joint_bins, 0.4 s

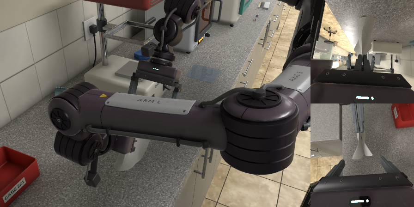R joints 102 -5 -99 79 -49 14 -87, 441 253 168, 0 53 -85, 100 0 -1, 109. L joints 106 78 -116 80 -77 65 4, 441 360 173, 0 -87 -50, 100 0 0, 3. Torso joints 795. Camera 144 852 647, 35 -74 -57, -90 -43 2

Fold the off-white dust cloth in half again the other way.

112 103 115 99 140 123 122 254 128 128 129 129 128 127 129 6 128
